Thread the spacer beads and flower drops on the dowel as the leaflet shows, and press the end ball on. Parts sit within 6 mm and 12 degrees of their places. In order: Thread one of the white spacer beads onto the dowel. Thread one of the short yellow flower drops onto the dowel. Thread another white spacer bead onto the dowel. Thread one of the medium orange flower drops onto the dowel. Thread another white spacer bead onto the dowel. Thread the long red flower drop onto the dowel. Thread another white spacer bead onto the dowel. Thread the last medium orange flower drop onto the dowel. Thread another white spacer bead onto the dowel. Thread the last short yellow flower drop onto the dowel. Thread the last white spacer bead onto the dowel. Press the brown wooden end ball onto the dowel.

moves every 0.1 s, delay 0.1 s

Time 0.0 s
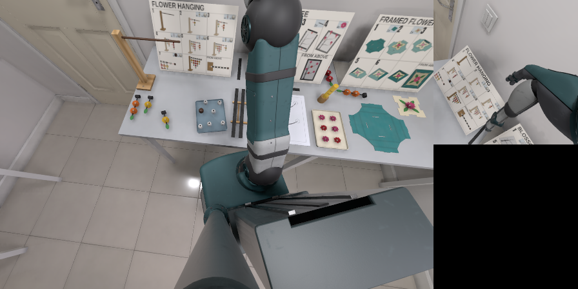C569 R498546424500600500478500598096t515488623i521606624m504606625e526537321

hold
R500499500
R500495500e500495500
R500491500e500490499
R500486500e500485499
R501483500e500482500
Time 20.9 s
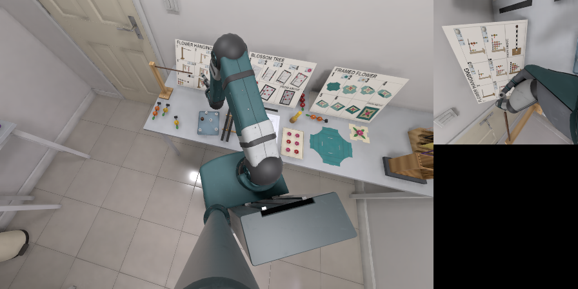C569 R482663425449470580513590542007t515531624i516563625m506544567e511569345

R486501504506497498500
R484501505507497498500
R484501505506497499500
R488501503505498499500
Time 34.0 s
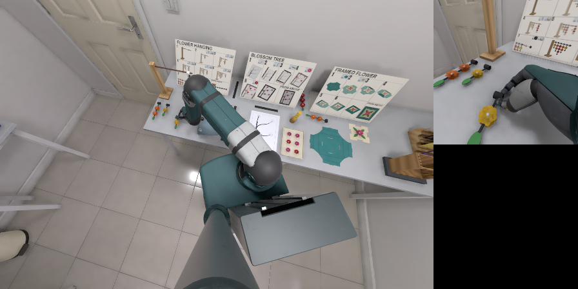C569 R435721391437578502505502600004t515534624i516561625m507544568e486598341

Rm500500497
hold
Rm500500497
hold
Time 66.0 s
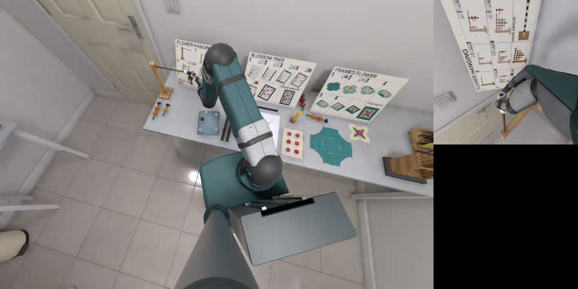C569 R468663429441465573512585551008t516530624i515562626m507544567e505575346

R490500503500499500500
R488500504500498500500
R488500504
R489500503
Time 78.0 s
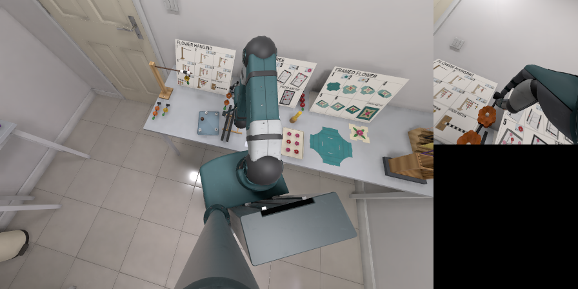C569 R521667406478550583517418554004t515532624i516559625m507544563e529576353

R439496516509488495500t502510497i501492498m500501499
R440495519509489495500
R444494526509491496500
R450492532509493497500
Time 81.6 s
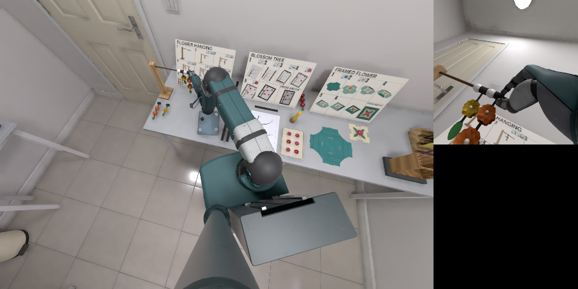C569 R463662429458515590495401515006t516532624i516561626m507545562e502599351

R509501498499501500500t499491500i499508499m500497504
R518502492498502501500t499496500i499505500m500499506
R527505486495502502500i499501500m500500506
R530511475487500503500i500499500m500500506
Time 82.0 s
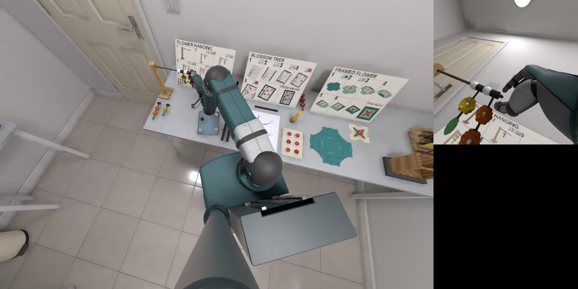C569 R467663427460517590496401516017t516524624i515569625m507543566e504598351

R529517466480498505500i500499500m500500505
R529521460477498507500m500499503
R528524459476499509500m499500502
R529525459475500509500
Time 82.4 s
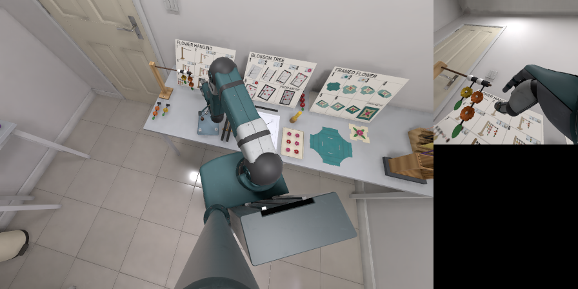C569 R480670413456536583502409541016t515525624i515569625m507543573e508589352

R529526459474502509500
R529525458475503510500
R529525458475505510500
R529525458475506510500
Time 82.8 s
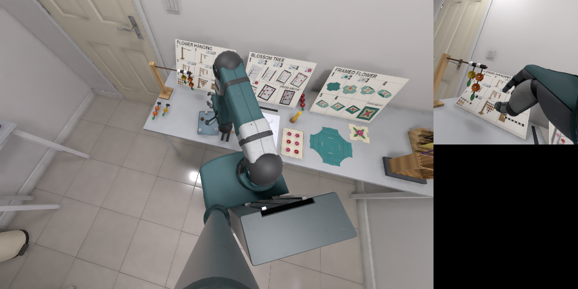C569 R493683392450558564517434573016t515525624i515569625m506543574e514585352

R529525458475508510500
R528526458475509510500
R528527459475511511500
R526528460476512510500
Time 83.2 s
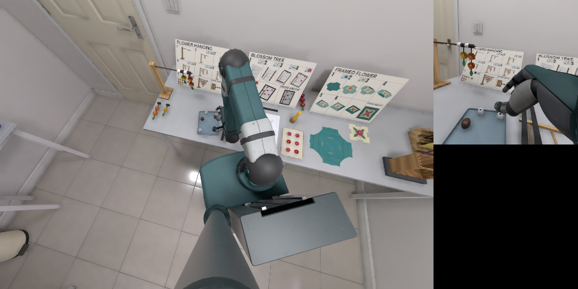C569 R503693376447570549533464587016t515525624i515569625m506543574e518585353

R522530463478512509500
R509531476484507506500
R497531491490502503500
R492523500
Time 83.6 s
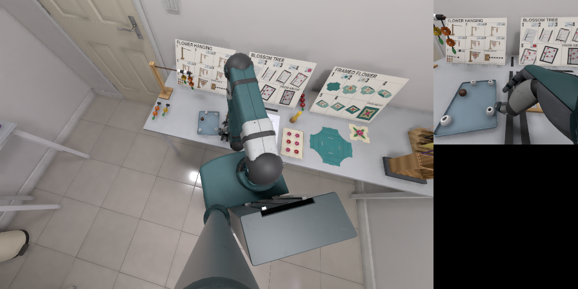C569 R510707360443575534549497587016t515525624i515569625m506543574e520593356

R494512503499499500500
R497505502500499500500
hold
hold
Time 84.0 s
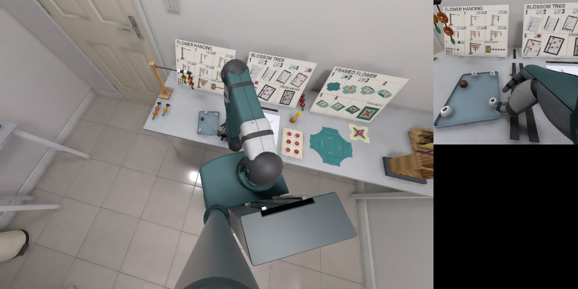C569 R508712361442575532548500588016t515525624i515569625m506543574e519596356

hold
R499501501
R496504502500499500500
R493508503500498500500
R492511504500498500500
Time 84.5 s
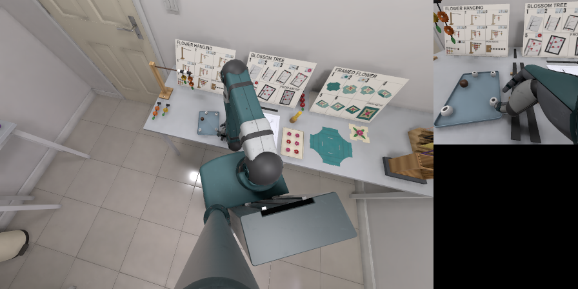C569 R507714362442575531547500588016t515525624i515569625m506543574e518597356

R491512505500497500500
R490512505
R493509503500498500500
R496505502
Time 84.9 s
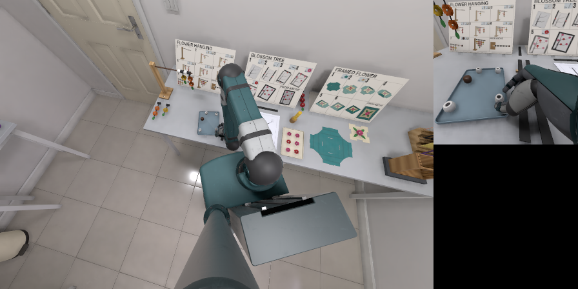C569 R504718363441575529544500590016t515525624i515569625m506543574e515600355

R498502501
hold
R500500500
hold
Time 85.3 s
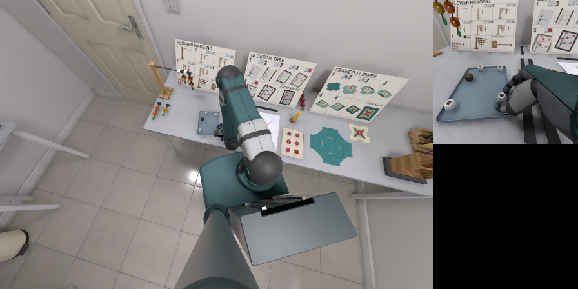C569 R503720364441575529543500590016t515525624i515569625m506543574e514601355

hold
Rt500503500i500496500
R501501500
Ri500496500
Rt500503500i500495500
hold
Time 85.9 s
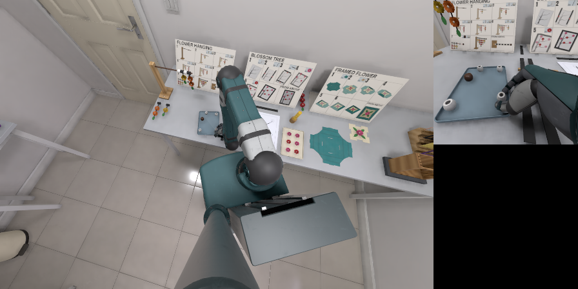C569 R503720364441575529543500590011t515528624i515565625m506543574e515601355

Rt500503500i500495500
Rt499500500i500498499
Rt500504499i501495498m500500498
Rm500500497
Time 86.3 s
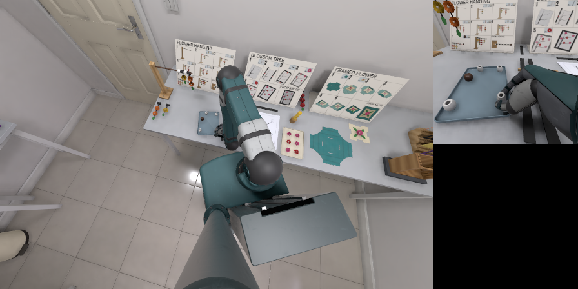C569 R503720364441575529543500590009t515528624i516562625m506543573e515601355

Rt500506499
R500499499m500500497
R500495499m500500497
R500489501m500500497
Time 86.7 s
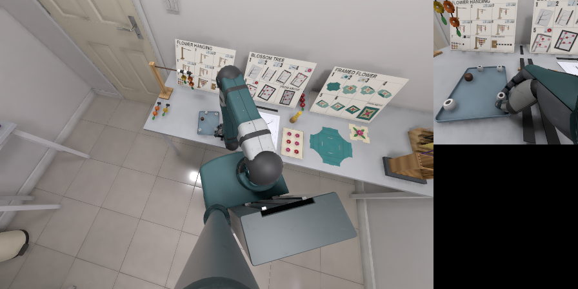C569 R503720364441575529543500590008t515529624i516562625m506543570e515601355

R499478505499502503500
R497470510499505507500t501504499m500501498
R493468522499511517500
R489468534498517526500
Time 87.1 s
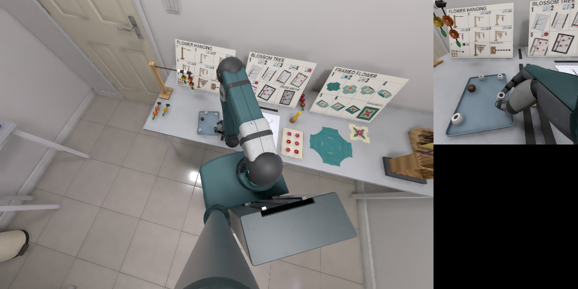C569 R502709367437571532548504587009t515529624i516562625m506544567e515592354

R486469541497519531500
R486469543497519533500
R486469543497519533500
R486469544497518534500
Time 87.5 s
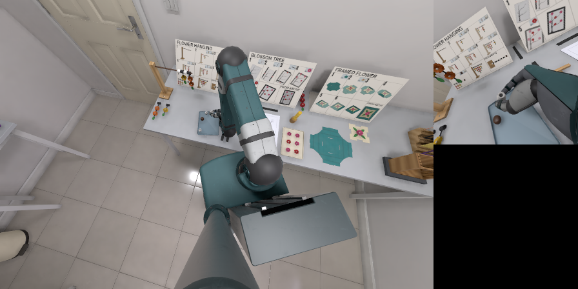C569 R494693388422534552562538568009t516529624i516562625m506544567e514579351

R485469544496517534500
R485468543495515535500
R484467542495515535500
R484467542495514535500
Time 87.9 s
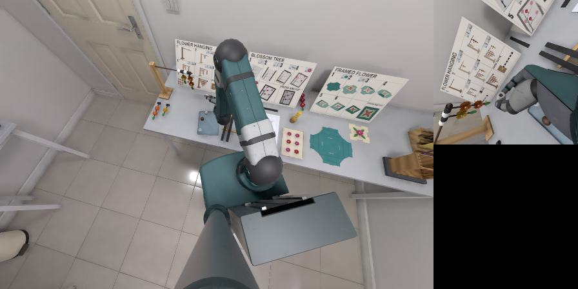C569 R488678407428498569547571552009t516529624i516562625m506544567e512572347

R483469542494512535500
R481471539494510532500
R477479531495506524500
R475487522497502514500
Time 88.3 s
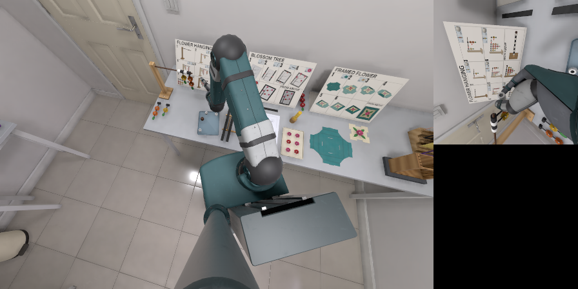C569 R481666422444475579519589541009t516529624i516562625m506544567e511569345

R479494512498499506500
R486498505499499502500
R493500501
R497500500
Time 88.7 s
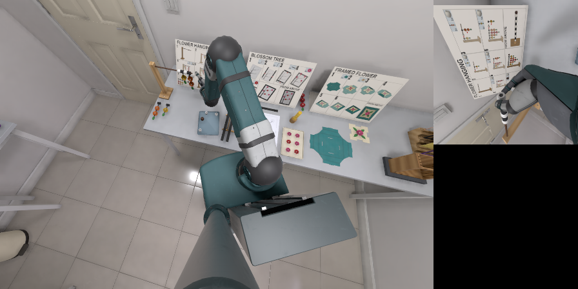C569 R473663427446472579511591539009t516529624i516562625m506544567e508570344

hold
hold
hold
R497501501509498498500
R493502503516497496500
